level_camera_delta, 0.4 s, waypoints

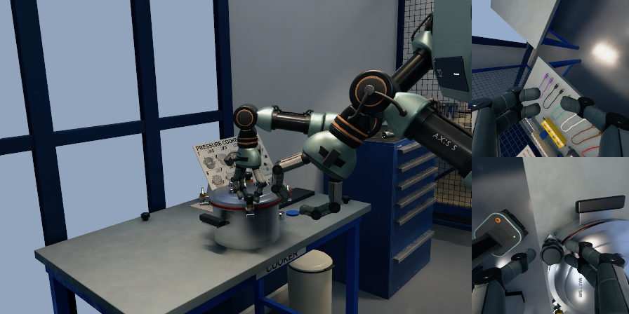R 26 363 1190, 0 100 1, -66 0 75, 41, tips 0 -30 146, 12 29 147, -12 28 147. L 88 237 699, -57 81 13, 79 58 -18, 25, tips 0 22 130, 12 -20 131, -12 -20 130. Base. Camera 556, -1 20 98, 100 4 0

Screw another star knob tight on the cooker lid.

R500501500500501500489t500505500i500494500m500495500 L500500500500500500500t500501500i500500500m500500500 B500500500
